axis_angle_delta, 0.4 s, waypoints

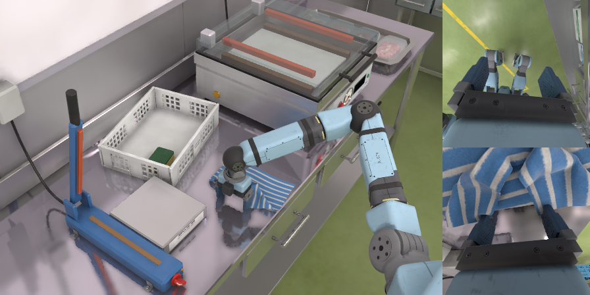R 395 -679 864, 0 0 -100, -74 67 0, 90. L 575 -14 1031, 0 0 -100, 0 -100 0, 94. Camera 609 420 2071, -11 -74 -66, -99 15 1

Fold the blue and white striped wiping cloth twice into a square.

right position: 0.1 0.1 0.2; rotation: 0.22 -0.98 -0.05 0.2; gripper: 9.0
left position: 0.0 0.0 0.0
